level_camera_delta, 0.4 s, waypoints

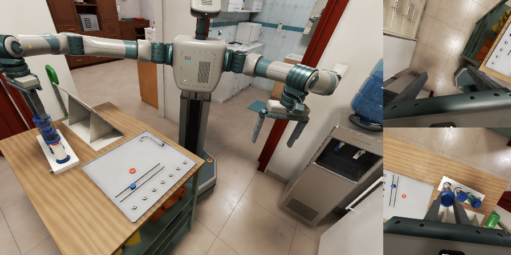R -589 430 605, 0 100 0, -89 0 46, 37. L 350 429 520, 0 100 0, -99 0 11, 128. Base. Camera 727, 5 60 80, 100 -8 0

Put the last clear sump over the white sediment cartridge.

R501552499500500500494 L500500500 B500500500
